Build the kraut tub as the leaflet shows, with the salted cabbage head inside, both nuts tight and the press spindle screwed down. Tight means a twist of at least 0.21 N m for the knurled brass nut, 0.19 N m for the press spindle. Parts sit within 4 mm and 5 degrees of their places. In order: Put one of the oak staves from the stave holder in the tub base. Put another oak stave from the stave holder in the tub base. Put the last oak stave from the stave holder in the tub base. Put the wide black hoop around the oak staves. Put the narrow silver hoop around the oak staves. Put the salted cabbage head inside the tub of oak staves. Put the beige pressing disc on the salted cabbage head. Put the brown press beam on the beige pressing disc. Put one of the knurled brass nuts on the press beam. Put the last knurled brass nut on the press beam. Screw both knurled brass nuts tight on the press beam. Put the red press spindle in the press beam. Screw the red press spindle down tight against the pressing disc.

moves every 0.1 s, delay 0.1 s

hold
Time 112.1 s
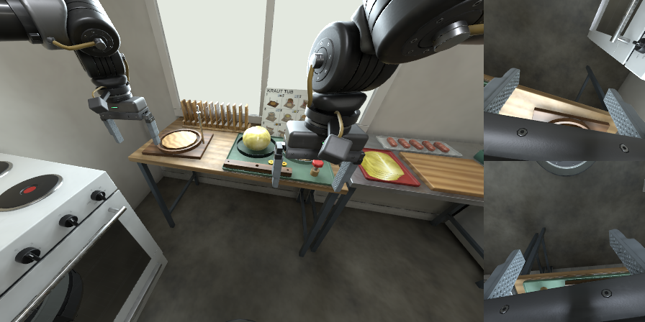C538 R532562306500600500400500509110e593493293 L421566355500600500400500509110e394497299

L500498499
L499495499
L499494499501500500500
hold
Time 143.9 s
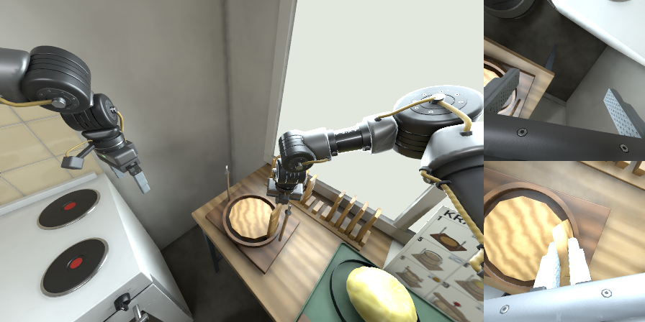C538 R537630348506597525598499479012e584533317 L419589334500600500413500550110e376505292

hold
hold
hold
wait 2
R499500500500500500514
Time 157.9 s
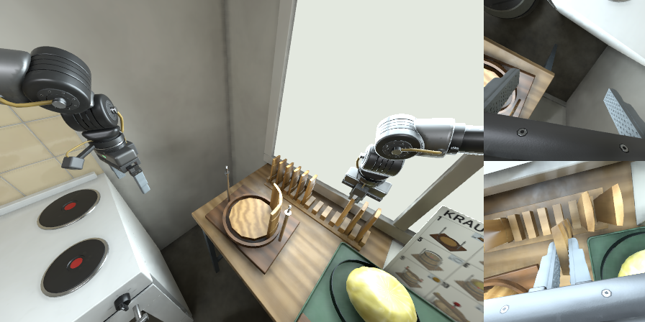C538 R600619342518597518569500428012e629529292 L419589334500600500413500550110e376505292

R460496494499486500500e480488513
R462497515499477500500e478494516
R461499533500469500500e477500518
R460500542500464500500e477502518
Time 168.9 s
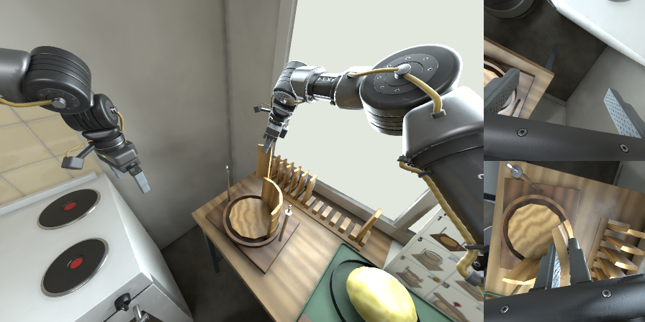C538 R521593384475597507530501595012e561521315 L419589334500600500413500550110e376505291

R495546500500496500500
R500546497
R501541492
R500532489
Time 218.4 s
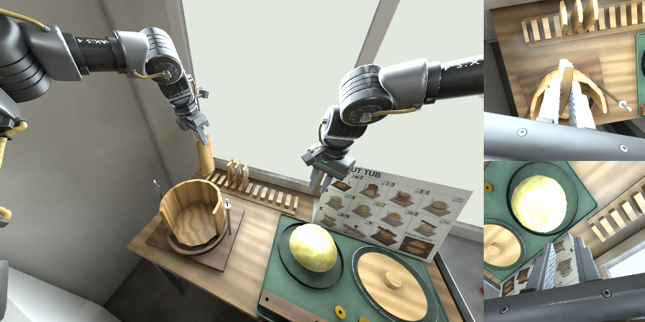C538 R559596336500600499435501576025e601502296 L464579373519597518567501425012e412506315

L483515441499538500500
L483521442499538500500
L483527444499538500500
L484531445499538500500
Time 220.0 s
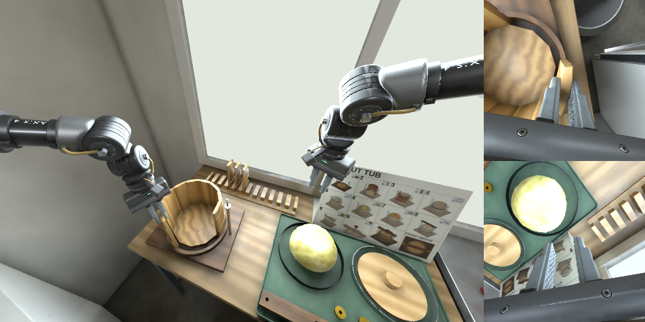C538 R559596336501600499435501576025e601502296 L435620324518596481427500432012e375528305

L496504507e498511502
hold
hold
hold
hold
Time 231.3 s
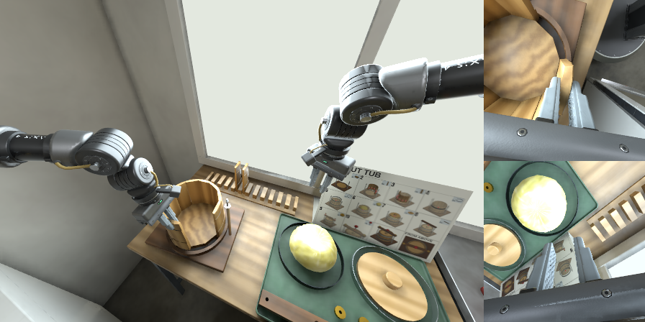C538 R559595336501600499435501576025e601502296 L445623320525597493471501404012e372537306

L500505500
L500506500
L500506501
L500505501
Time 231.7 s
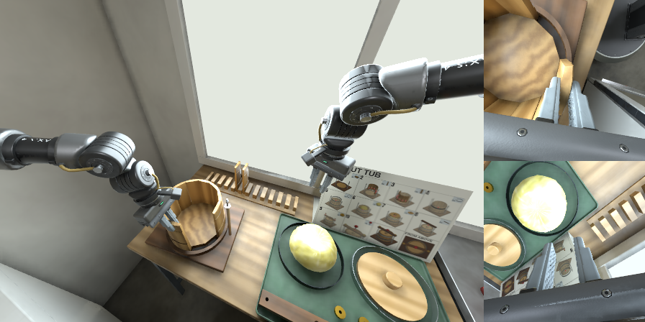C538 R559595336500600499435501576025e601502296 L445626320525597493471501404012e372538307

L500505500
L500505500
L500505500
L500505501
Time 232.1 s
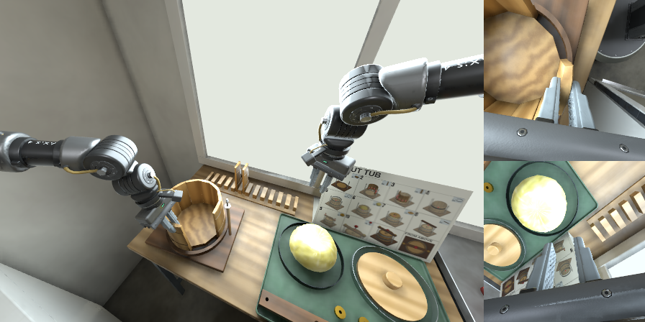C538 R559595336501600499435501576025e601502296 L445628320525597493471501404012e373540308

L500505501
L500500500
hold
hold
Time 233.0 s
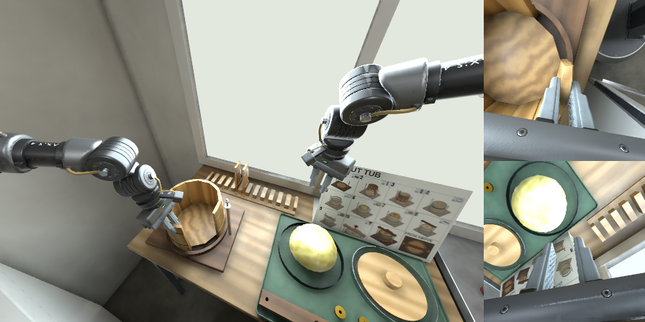C538 R559595336500600499435501576025e601502296 L445629320525597493471501404012e373541308

hold
hold
L500499500
L500494500
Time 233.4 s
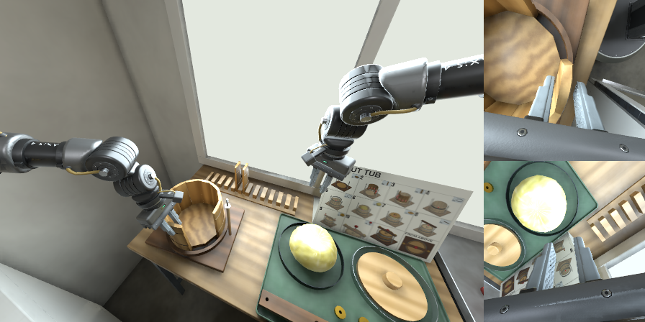C538 R559595336501600499435501576025e601502296 L445629320525597493471501404026e373541308

L500488501500500500504
L502481503500499500500
L505476506500496500500
L512478517500491500500
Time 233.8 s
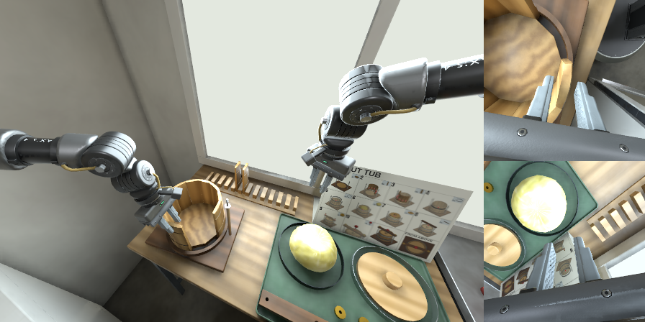C538 R559595336501600499435501576025e601502296 L445624321525597493471501404030e373538307

L519485529500485500500
L525487540500480500500
L530486546500476500500e531488520
L531487548500475500500e536489521
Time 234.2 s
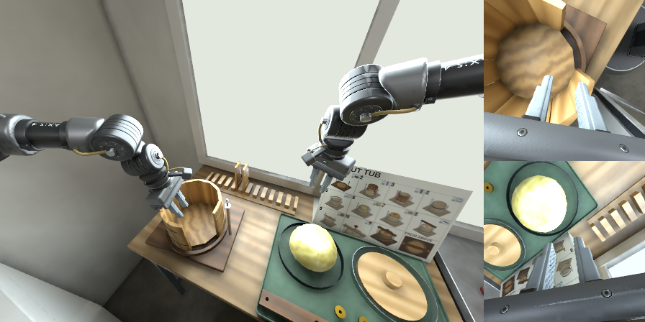C538 R559595336501600499435501576025e601502296 L452617332526597498491500400030e380534312

L531489549500474500500e538492521
L531493550500474500500
L531498550501474500500
L531503550501474500500
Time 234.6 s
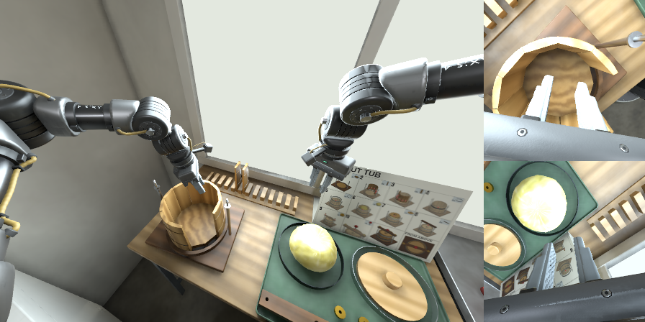C538 R559595336501600499435501576025e601502296 L465612353524597507529499404030e396530321

L531505550501474500500
L531507551501473500500
L530509550501473500500
L529511549501474500500
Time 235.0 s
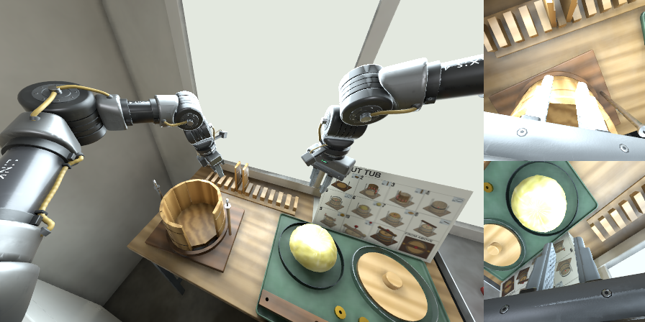C538 R559595336501600499435501576025e601502296 L479614374520597515563499422030e416533329

L528513548501475500500
L526513543501478500500
L522512536501481501500
L514509525501486501500
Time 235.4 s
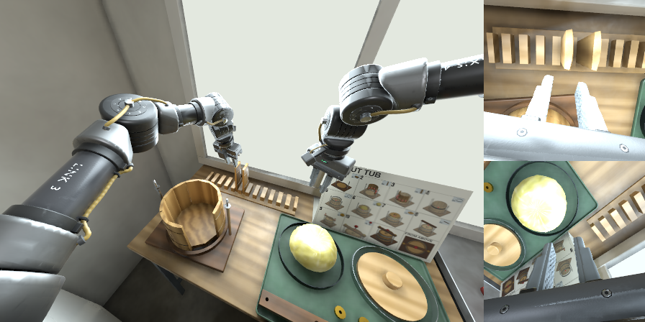C538 R559595336501600499435501576025e601502296 L491619394514597521586499449030e443541332

L509505515502492500500
L503502508502496500500
hold
hold
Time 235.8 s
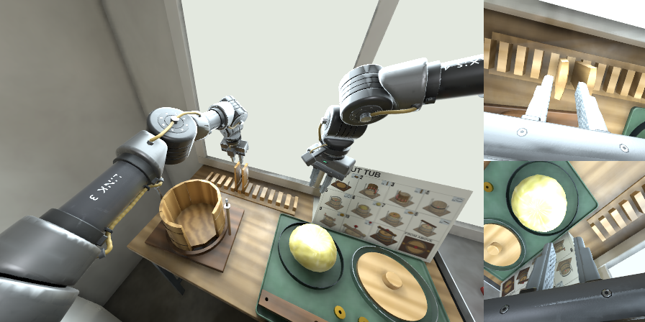C538 R559595336500600499435501576025e601502296 L495621402510597523593500462030e460547330

hold
L501505500
L501511500
L500518499
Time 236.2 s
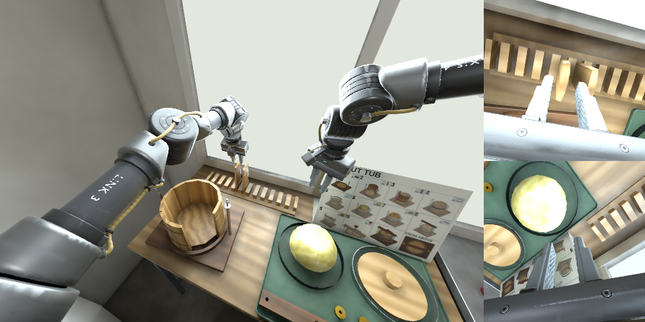C538 R559595336501600499435501576025e601502296 L495622402510597524593500462030e461547330

L500521500
L500519500
L500514499500500500470
L500506500
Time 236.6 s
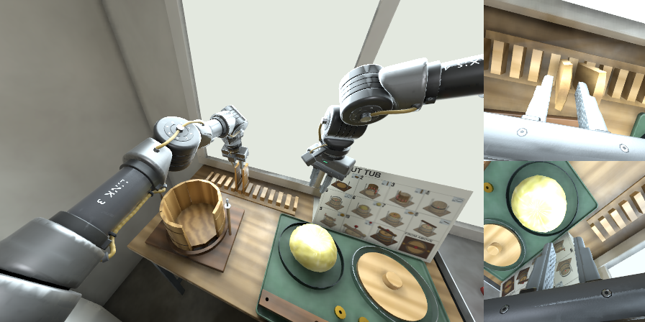C538 R559595336501600499435501576025e601502296 L495630402510597524593500462030e461553330

hold
hold
hold
hold
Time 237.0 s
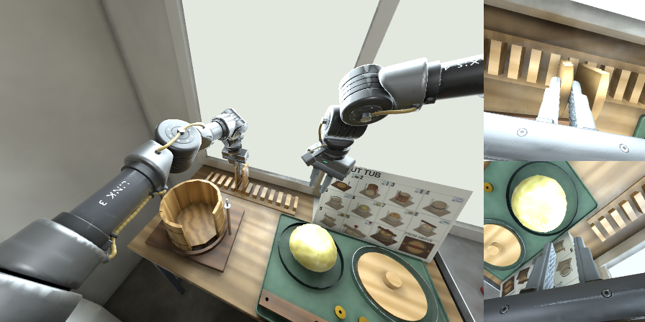C538 R559595336500600499435501576025e601502296 L495632402510597524593500462012e461554330

L500499500
L500493500
L500483499
L499469497
L497457493
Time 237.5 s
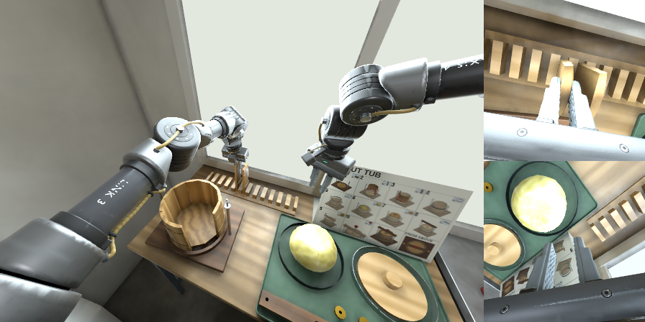C538 R559595336500600499435501576025e601502296 L495629402510597524593500462012e460552330

L492449482
L487447471
L485447466e456452495
L485449464e462448487
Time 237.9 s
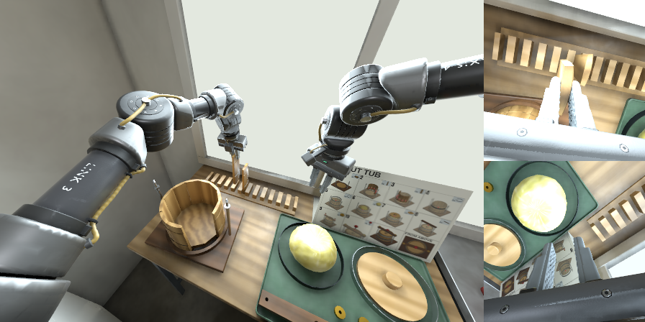C538 R559596336500600499435501576025e601502296 L492609395510596525593500462012e447536331

L485452462499502500500e465450483
L484456459499506501500e465455480
L482464453499513501500e459462478
L480472448499519500500e453471478
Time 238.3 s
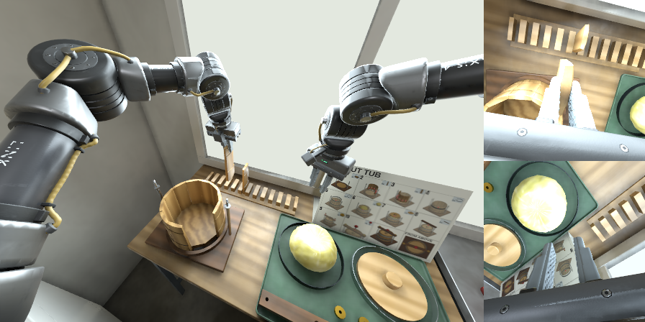C538 R559595336500600499435501576025e601502296 L486588379510596524591501459012e431515324

L478478444499522500500
L477483441498524500500
L478492441498525500500
L478500440499526500500
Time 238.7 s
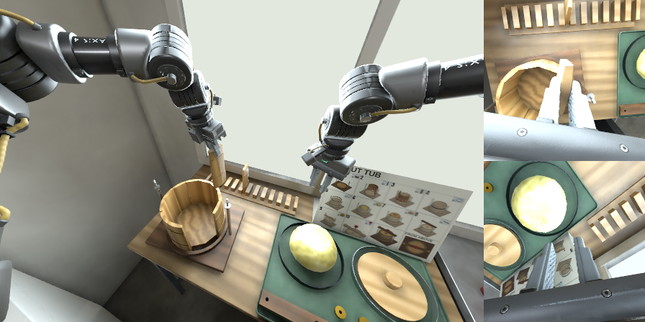C538 R559595336500600499435501576025e601502296 L478578356517596520574501433012e411506315

L478510441499526500500e458504482
L478518443499525500500e463508484
L479526445498524500500
L481531451498521500500
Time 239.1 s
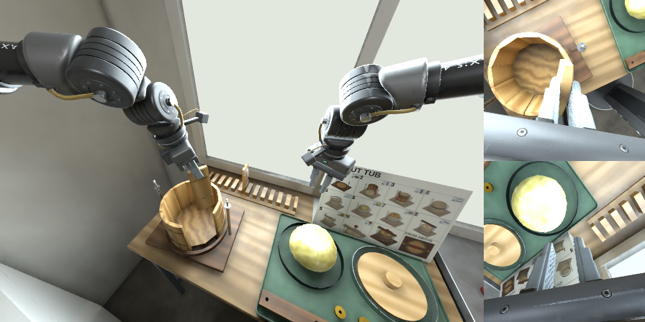C538 R559595336500600499435501576025e601502296 L468582332523596513545501411012e393507307

L487541465499515500500
L493550480499509500500
L496553493e502532518
L497550501499502500500
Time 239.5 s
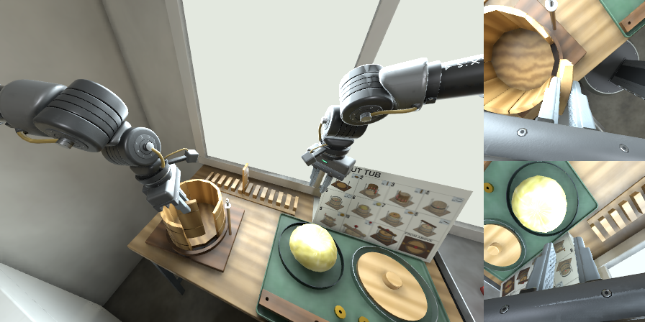C538 R559595336501600499435501576025e601502296 L462598317525597507524500403012e385518309

L496542506
L495533507
L496524506
L498517502
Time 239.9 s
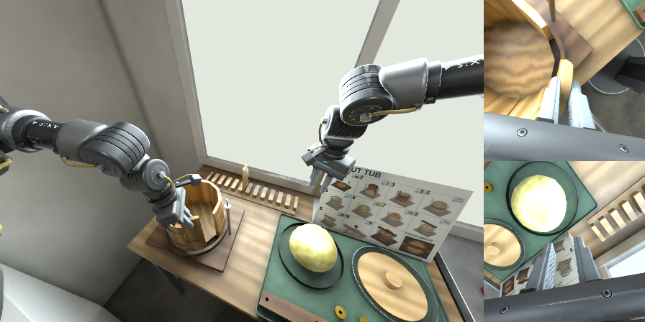C538 R559595336500600499435501576025e601502296 L461617318525597505522499402012e385531314

L500509500
hold
L500500500
hold
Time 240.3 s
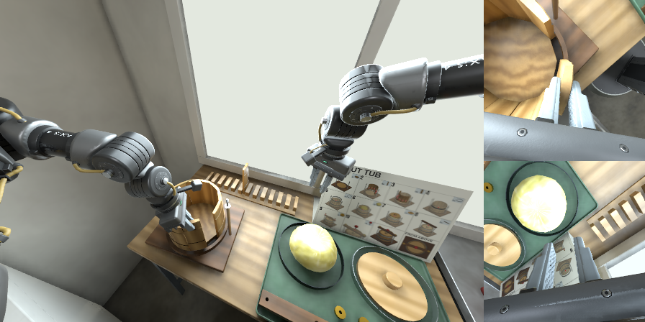C538 R559595336501600499435501576025e601502296 L460622319525597505522500402012e385535316

hold
L499501501
L498502502
L496503503
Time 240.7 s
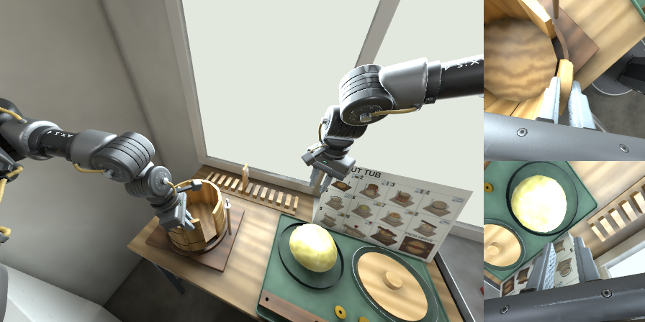C538 R559595336501600499435501576025e601502296 L460622319525597505522500402012e385535316

L497504502
L498504501
L500505500
L500505500
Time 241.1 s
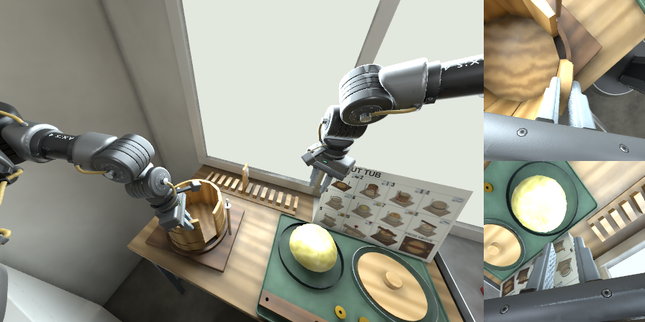C538 R559595336501600499435501576025e601502296 L459624320525597505522500402012e384537315

L500505501
L500505501
L500505500
L500505500
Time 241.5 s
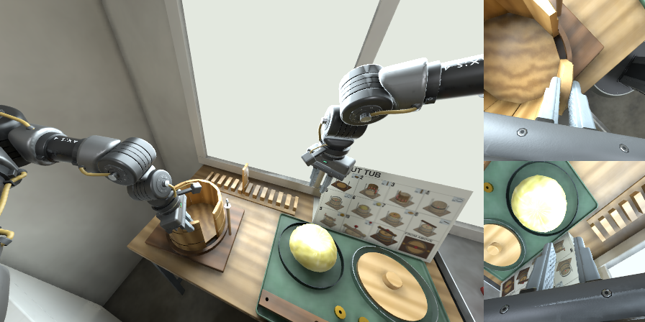C538 R559595336501600499435501576025e601502296 L459627320525597505522499402012e384539316

L500505500
L499506501e503500501
L499506500e503500501
L500505500e501503501
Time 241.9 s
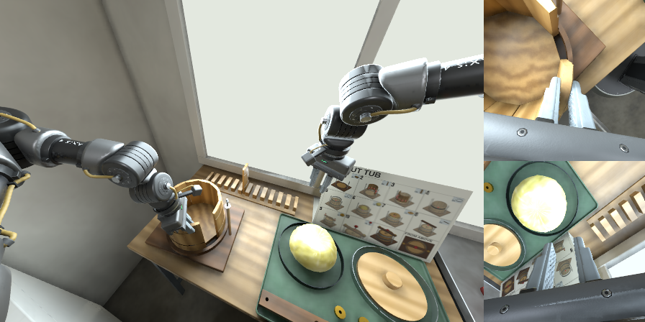C538 R559596336500600499435501576025e601502296 L459629320525597505522499402012e384540316

L500503500501500501500
L500500500500500500500
hold
hold
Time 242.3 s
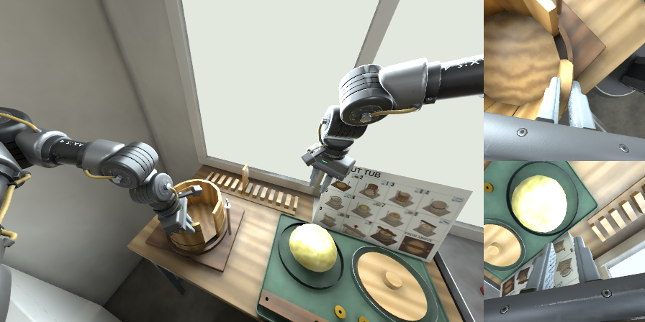C538 R559595336500600499435501576025e601502296 L459629320526597505522499402012e384541317

hold
L500500500
hold
L500500500501500501514
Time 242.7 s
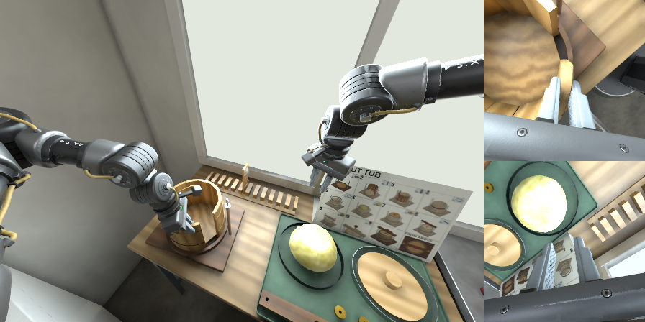C538 R559595336500600499435501576025e601502296 L459629320525597505522499402012e384541317

hold
hold
hold
L500497500
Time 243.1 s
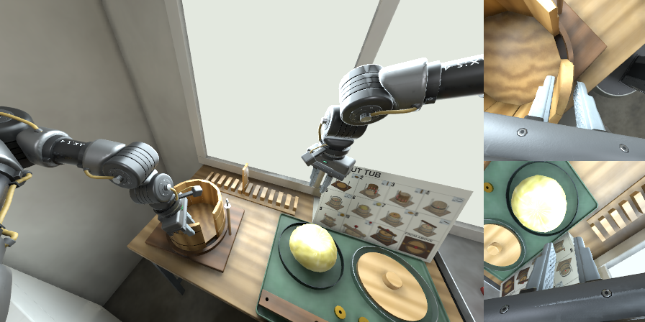C538 R559595336500600499435501576025e601502296 L459629320525597506522500402026e384540317

L500490500
L501483502500499500504
L503476506500498500500
L508476515500495500500
